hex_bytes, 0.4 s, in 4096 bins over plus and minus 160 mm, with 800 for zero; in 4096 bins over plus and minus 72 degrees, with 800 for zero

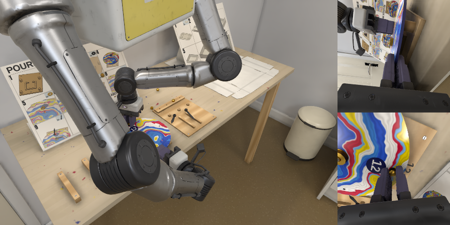R -136 582 667, 0 100 0, -96 0 29, 12. L -21 596 532, -69 0 73, 0 100 0, 4. Base. Camera 624, 1 63 78, 100 -1 0

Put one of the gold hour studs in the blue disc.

8098037D8800800800B718007FD7F67FE7FB805FFF800800800
